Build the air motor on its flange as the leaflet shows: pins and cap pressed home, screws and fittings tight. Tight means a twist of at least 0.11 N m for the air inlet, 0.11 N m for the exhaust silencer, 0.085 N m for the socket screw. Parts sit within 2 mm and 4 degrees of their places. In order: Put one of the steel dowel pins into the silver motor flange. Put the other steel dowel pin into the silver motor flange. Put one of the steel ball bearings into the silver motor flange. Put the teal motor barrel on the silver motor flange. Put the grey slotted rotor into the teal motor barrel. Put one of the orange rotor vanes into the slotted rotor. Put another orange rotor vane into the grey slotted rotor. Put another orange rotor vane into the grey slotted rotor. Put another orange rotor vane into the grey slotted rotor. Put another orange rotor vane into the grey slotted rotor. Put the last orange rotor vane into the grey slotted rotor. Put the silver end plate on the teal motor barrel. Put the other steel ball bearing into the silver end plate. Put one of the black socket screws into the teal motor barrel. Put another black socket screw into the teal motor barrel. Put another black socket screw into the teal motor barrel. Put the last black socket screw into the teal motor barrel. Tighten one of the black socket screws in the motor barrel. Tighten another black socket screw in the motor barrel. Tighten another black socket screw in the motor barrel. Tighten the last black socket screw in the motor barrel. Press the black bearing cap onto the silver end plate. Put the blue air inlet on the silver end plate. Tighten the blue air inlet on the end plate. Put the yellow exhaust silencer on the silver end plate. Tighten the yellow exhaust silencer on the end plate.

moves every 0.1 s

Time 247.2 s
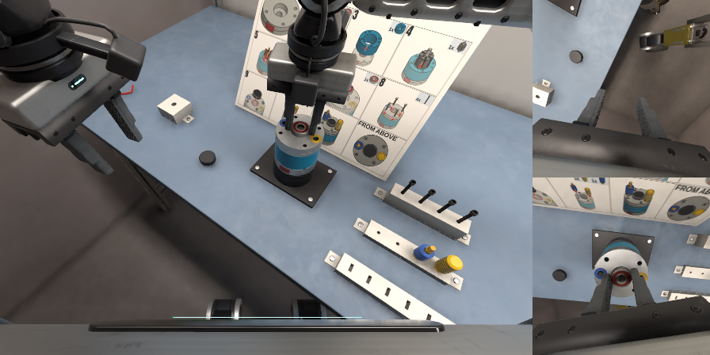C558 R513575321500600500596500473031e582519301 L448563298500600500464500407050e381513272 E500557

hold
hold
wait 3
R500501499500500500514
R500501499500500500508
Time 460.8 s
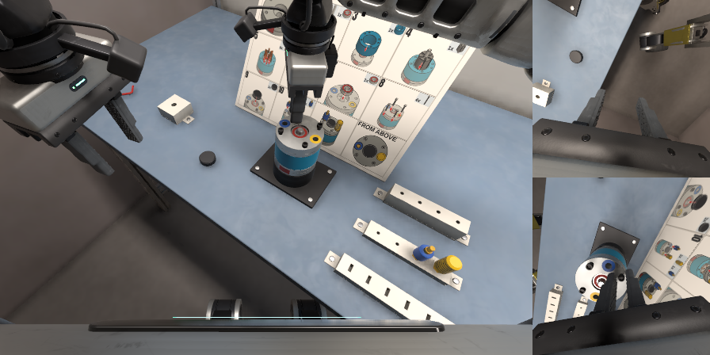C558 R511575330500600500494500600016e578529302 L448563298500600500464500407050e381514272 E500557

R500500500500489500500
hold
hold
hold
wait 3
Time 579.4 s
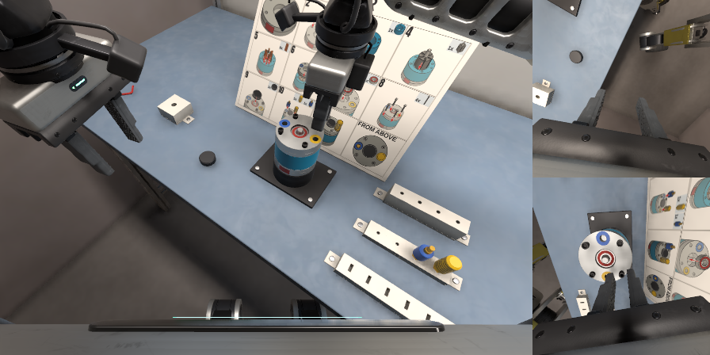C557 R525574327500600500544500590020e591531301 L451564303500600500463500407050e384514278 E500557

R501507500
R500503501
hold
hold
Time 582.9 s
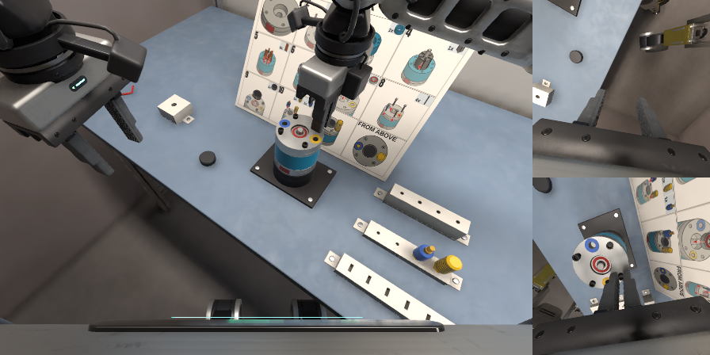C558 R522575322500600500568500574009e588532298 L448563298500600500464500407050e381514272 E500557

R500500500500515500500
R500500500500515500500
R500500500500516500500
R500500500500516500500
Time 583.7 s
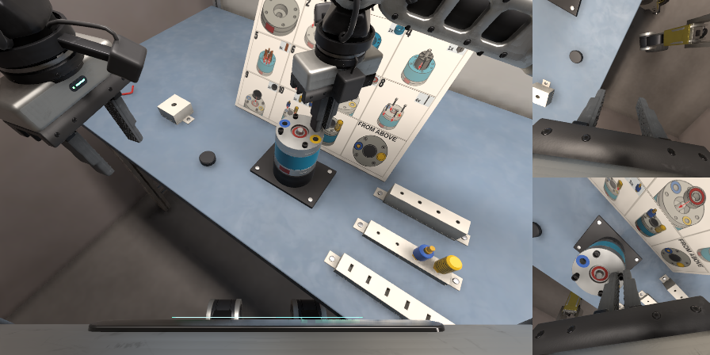C558 R521575322500600500594500535009e588533298 L448563298500600500464500407050e381514272 E500557

R500500500500515500500
R500500500500515500500
R500500500500515500500
R500500500500511500500
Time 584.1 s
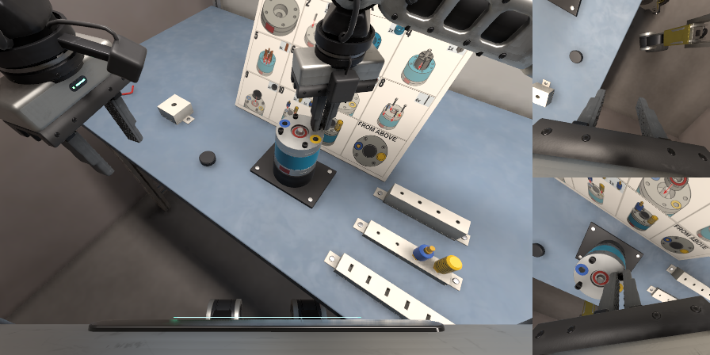C558 R521575322500600500599500512009e588533298 L448563298500600500464500407050e381514272 E500557

R500500500500505500500
hold
hold
R500500500500507500500
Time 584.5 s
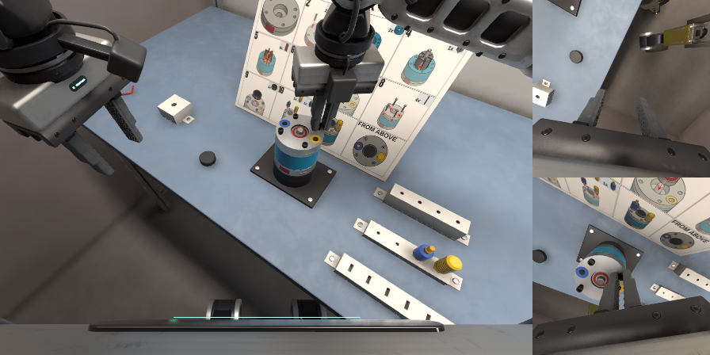C558 R521575322500600500600500508009e588533298 L448563298500600500464500407050e381514272 E500557

R500500500500519500500
R500500500500527500500
R500500500500530500500
R500500500500531500500
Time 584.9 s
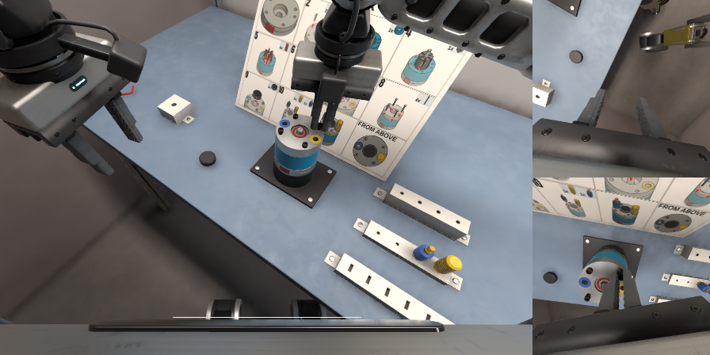C558 R521575322500600500596500472009e588533298 L448563298500600500464500407050e381514272 E500557

R500500500500531500500
R500500500500530500500
R500500500500530500500
R500500500500531500500
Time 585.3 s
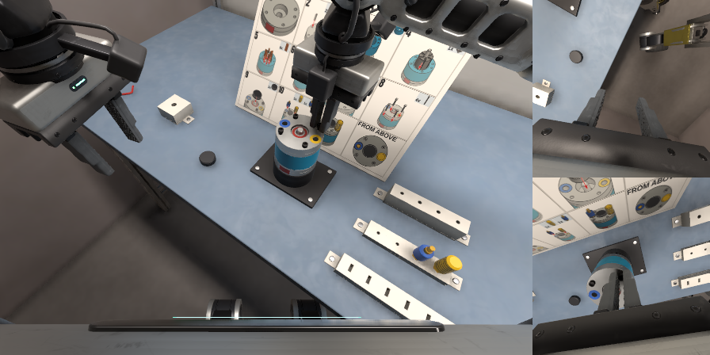C558 R521575322500600500573500432009e588534298 L448563298500600500464500407050e381514272 E500557

R500500500500531500500
R500500500500530500500
R500500500500530500500
R500500500500523500500
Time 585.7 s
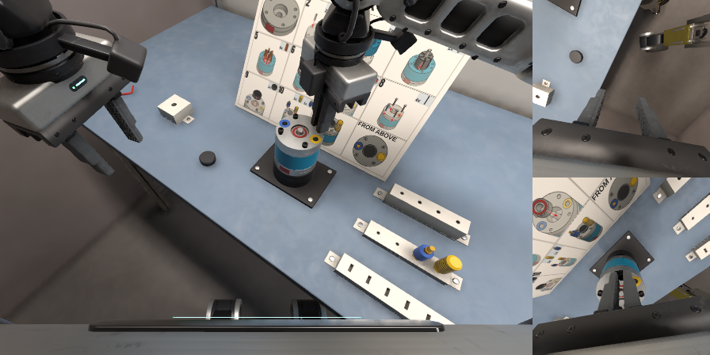C558 R521575322500600500535500406009e588535298 L448563298500600500464500407050e381514272 E500557

R500500500500511500500
hold
hold
R500500500500500500507
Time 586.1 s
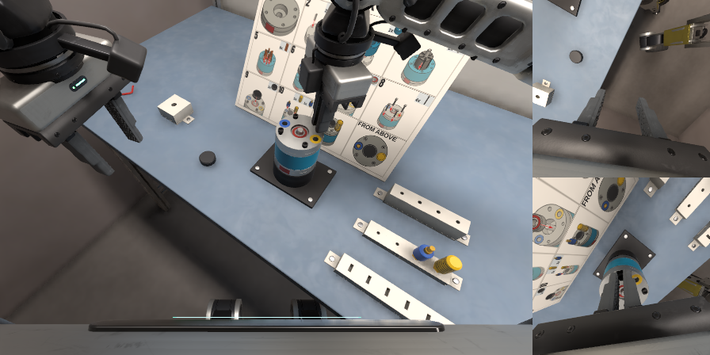C558 R521575323500600500525500403009e588535298 L448563298500600500464500407050e381514272 E500557

hold
hold
hold
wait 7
R500500500500493500500
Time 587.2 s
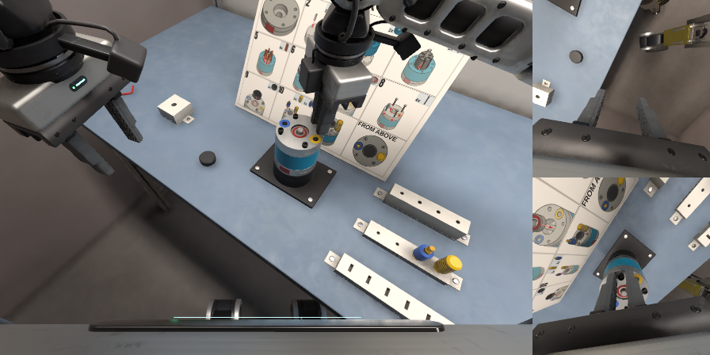C558 R521575323500600500526500404016e588535298 L448563298500600500464500407050e381514272 E500557

R500500500500481500500
R500500500500472500500
R500500500500470500500
R500500500500470500500
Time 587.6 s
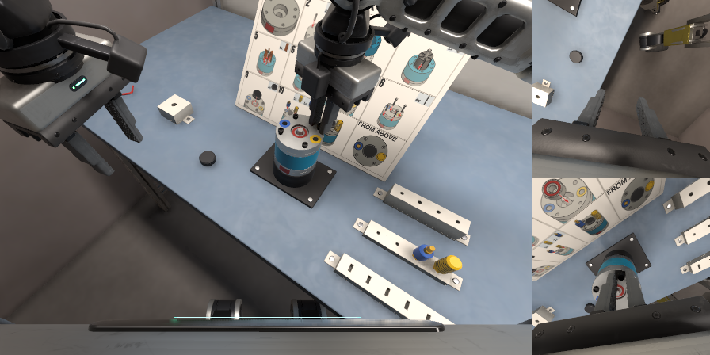C558 R521575322500600500562500422016e588534298 L448563298500600500464500407050e381514272 E500557

R501500500500469500500
R500500500500469500500
R500500500500470500500
R500500501500470500500
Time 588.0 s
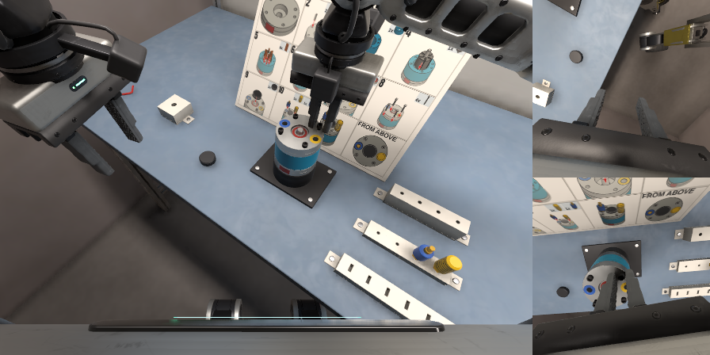C558 R521575323500600500591500459016e588534298 L448563298500600500464500407050e381514272 E500557

R500500501500470500500
R500500500500470500500
R499500499500469500500
R500500499500469500500
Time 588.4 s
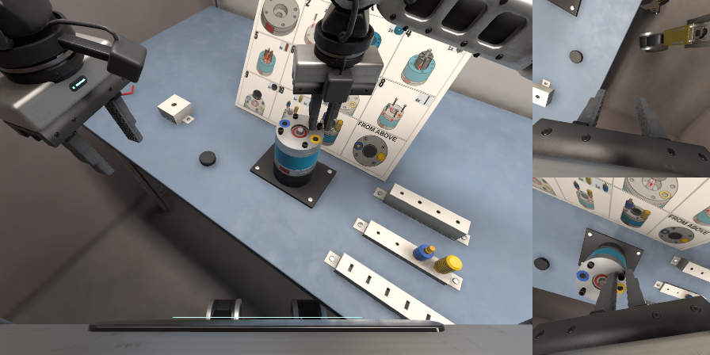C558 R521575322500600500600500504016e588533298 L448563298500600500464500407050e381514272 E500557

R500500500500470500500
R500500501500470500500
R500500500500469500500
R501500500500469500500
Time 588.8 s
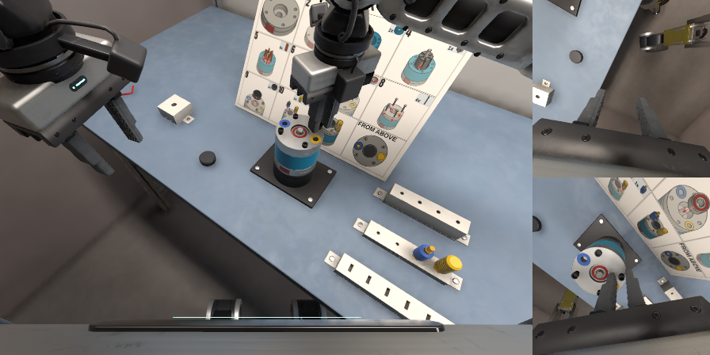C558 R521575323500600500587500549016e588533298 L448563298500600500464500407050e381514272 E500557

R501500500500470500500
R500500500500470500500
R500500500500470500500
R500500500500470500500
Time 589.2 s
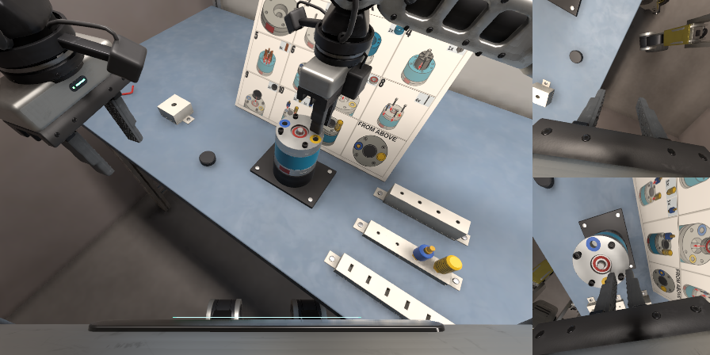C558 R521575323500600500557500582016e588533298 L448563298500600500464500407050e381514272 E500557

R500500500500470500500
R500500500500469500500
R500500500499469500500
R500500500499470500500
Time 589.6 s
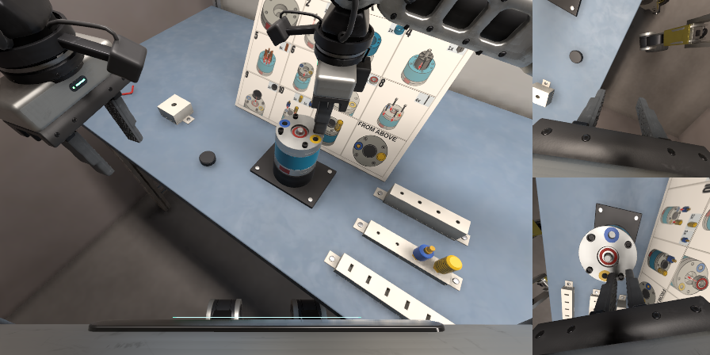C558 R521575323500600499514501599016e588532298 L448563298500600500464500407050e381514272 E500557

R500500500500470500500
R500500499500469500500
R500500500500476500500
R500500500500489500500
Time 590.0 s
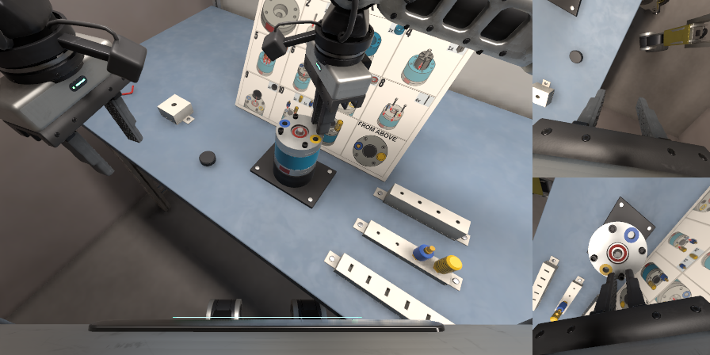C558 R521575323501600500475501597016e588532298 L448563298500600500464500407050e381514272 E500557

hold
R500500500
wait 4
R500500500500500500496
hold
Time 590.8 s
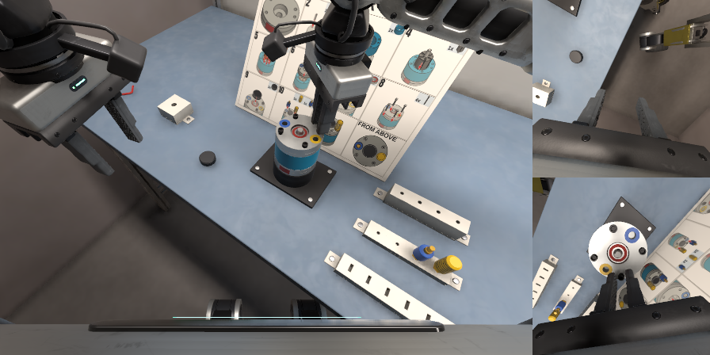C558 R521575323501600500475501597011e588532298 L448563298500600500464500407050e381514272 E500557

R500500500500500500497
hold
R500500500500500500497
hold
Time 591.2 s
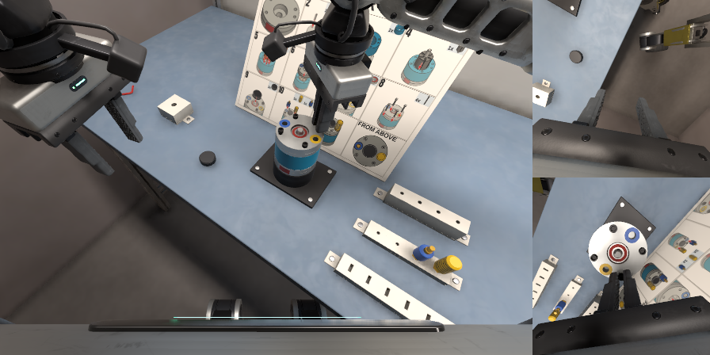C558 R521575323501600500475500597009e588532298 L448563298500600500464500407050e381514272 E500557

hold
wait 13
R500500500500509500500
R500500500500525500500
R500500500500536500500
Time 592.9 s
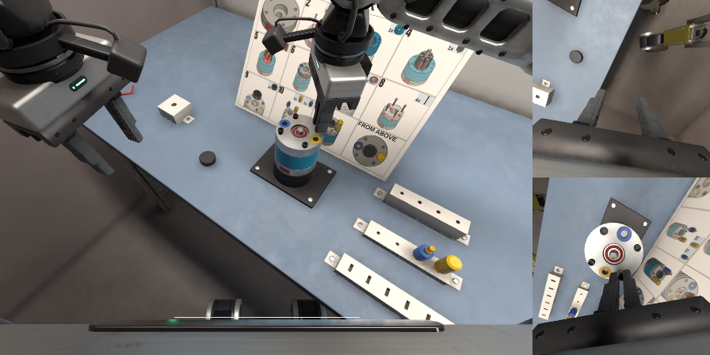C558 R521575323500600499499501600009e588532298 L448563298500600500464500407050e381514272 E500557

R500500500500539500500
R500500500500539500500
R500500500500539500500
R500500500500539500500
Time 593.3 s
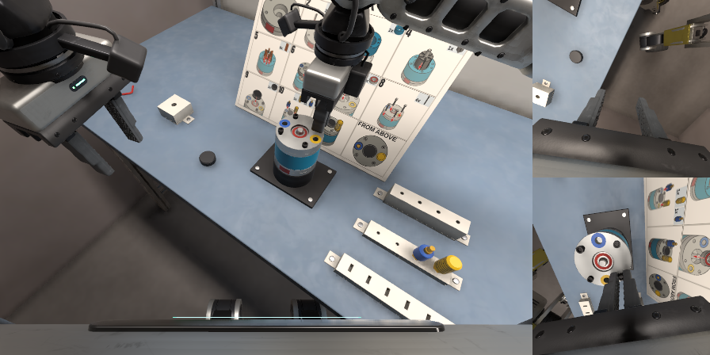C558 R521575323500600499556501583009e588533298 L448563298500600500464500407050e381514272 E500557

R500500500500539500500
R500500500500539500500
R500500500500540500500
R500500500500540500500
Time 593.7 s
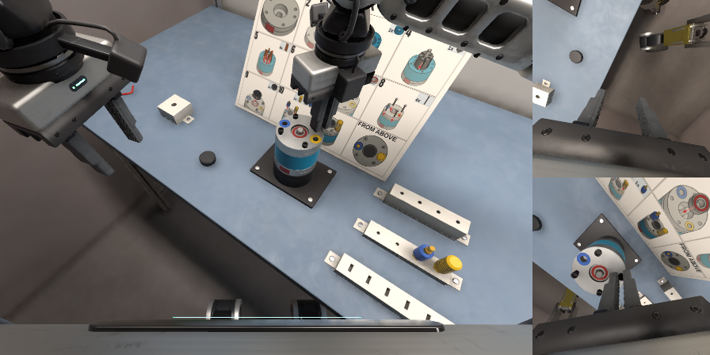C558 R521575323500600499593501537009e588534298 L448563298500600500464500407050e381514272 E500557

R500500500500539500500
R500500500500539500500
R500500500500539500500
R500500500500539500500
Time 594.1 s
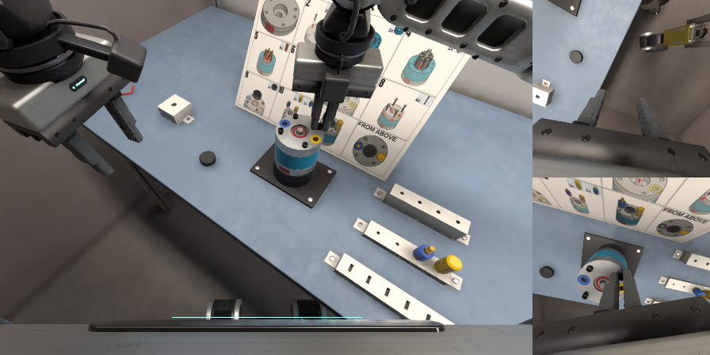C558 R521575323499600500598501479009e588534298 L448563298500600500464500407050e381514272 E500557

R500500500500539500500
R500500500500539500500
R500500500500539499500
R500500500500540500500
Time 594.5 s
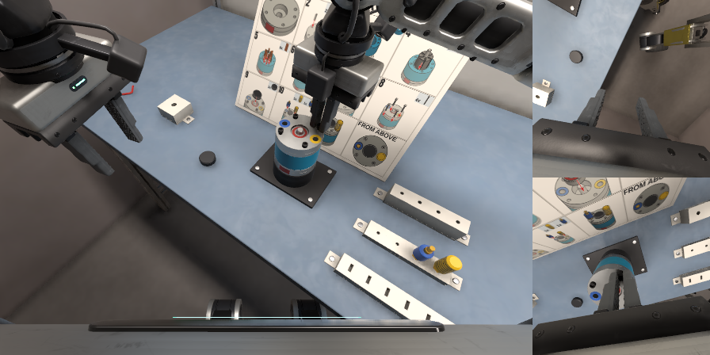C557 R525575327500600500568500426009e591536301 L451564303500600500463500407050e384514278 E500557

R500500500500540500500
R500500500500539500500
R500500500500530500500
R500500500500514500500
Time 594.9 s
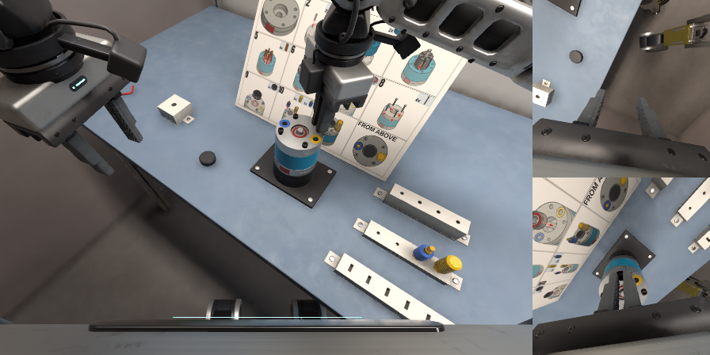C558 R522575323500600500526500403009e587536298 L448563298500600500464500407050e381514272 E500557

hold
R500500500500500500500
hold
R500500500500500500507
hold
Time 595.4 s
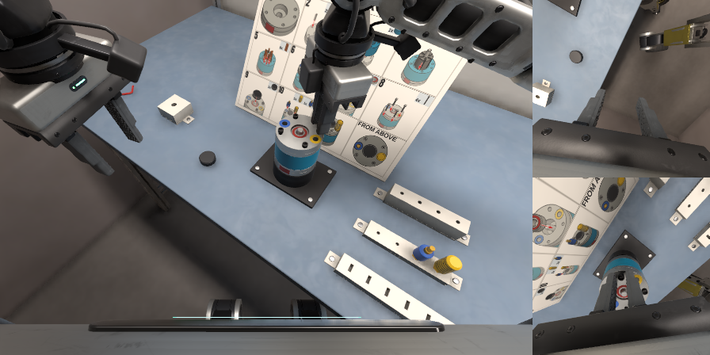C558 R521575323500600500525500403016e587536298 L448563298500600500464500407050e381514272 E500557

hold
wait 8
R500500500500493500500
R500500500500481500500
R500500500500472500500
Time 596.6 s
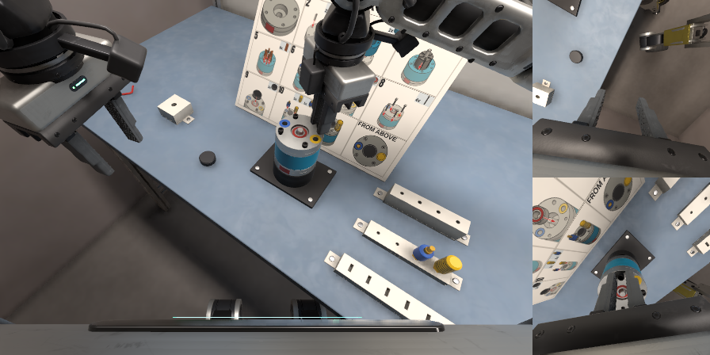C558 R521575323500600500538500407016e587536298 L448563298500600500464500407050e381514272 E500557

R500500500500470500500
R500500500500470500500
R500500500500469500500
R500500500500469500500
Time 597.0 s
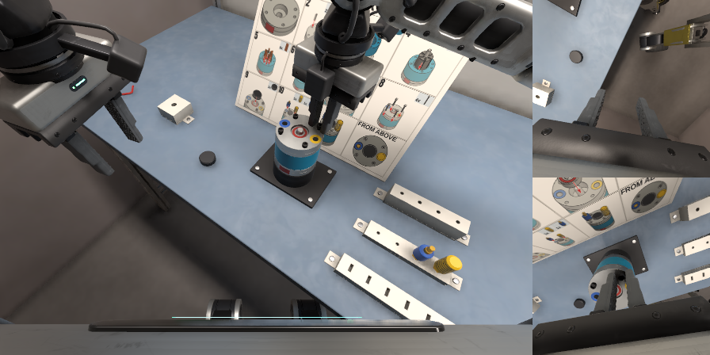C558 R521575323500600500576500434016e587535298 L448563298500600500464500407050e381514272 E500557

R500500500500470500500
R500500500500470500500
R501500500500470500500
R501500500500470500500
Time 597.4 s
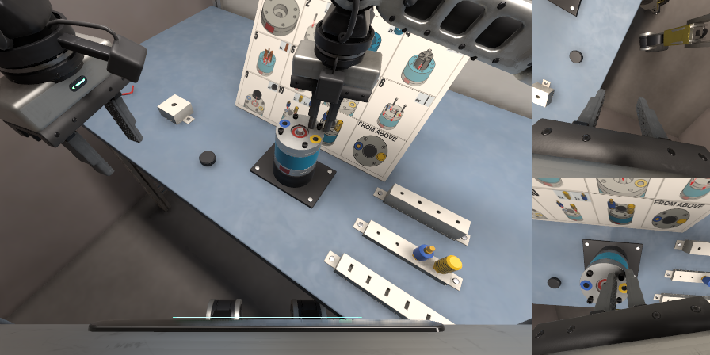C558 R522575323500600500597500475016e588535298 L448563298500600500464500407050e381514272 E500557

R500500500500469500500
R500500500500469500500
R500500500500470500500
R500500500500470500500
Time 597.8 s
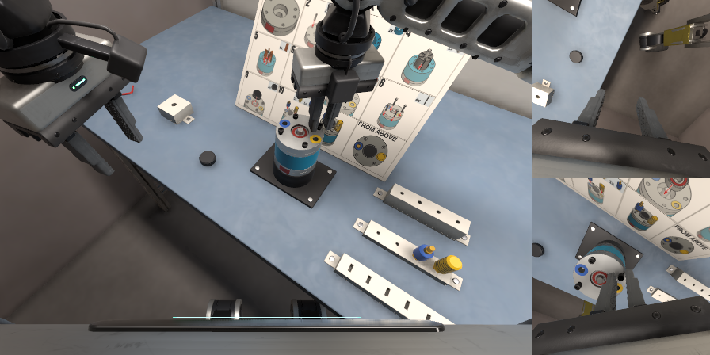C558 R522575323500600500598500521016e588534298 L448563298500600500464500407050e381514272 E500557

R500500500500470500500
R500500500500469500500
R500500500500469500500
R500500500500470500500
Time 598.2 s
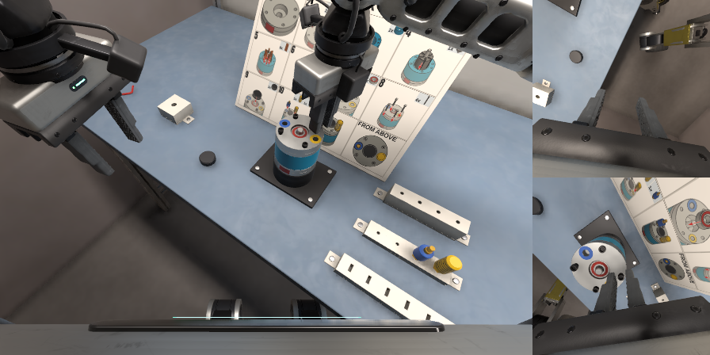C558 R522575323500600500578500563016e588534298 L448563298500600500464500407050e381514272 E500557

R500500500500470500500
R500500500500470500500
R500500500500470500500
R500500500500469500500
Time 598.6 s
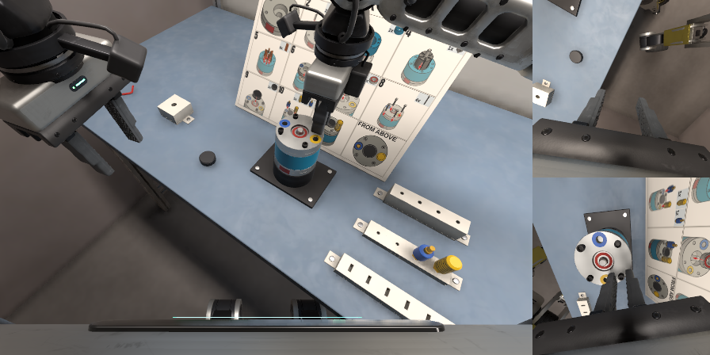C558 R522575323500600500542500591016e588533298 L448563298500600500464500407050e381514272 E500557

R500500500500469500500
R500500500500470500500
R500500500500470500500
R500500500500470500500
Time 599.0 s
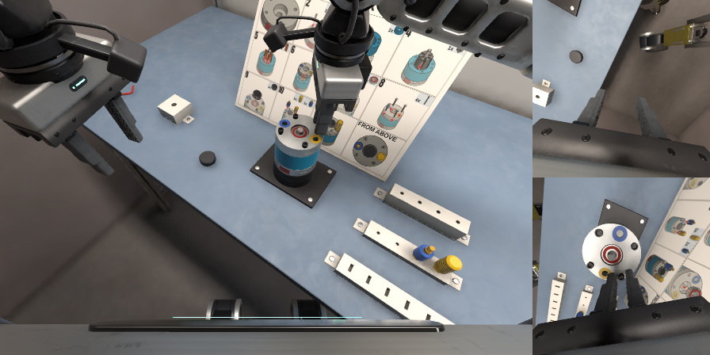C558 R521575322500600500496500600016e588533298 L448563298500600500464500407050e381514272 E500557

R500500500500476500500
hold
hold
R500500500500500500500
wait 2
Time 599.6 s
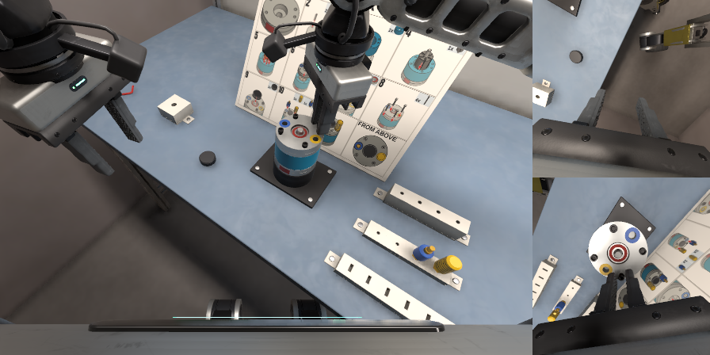C558 R521575322500600500475500597016e588533298 L448563298500600500464500407050e381514272 E500557

hold
hold
R500500500500500500496
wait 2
R500500500500500500497
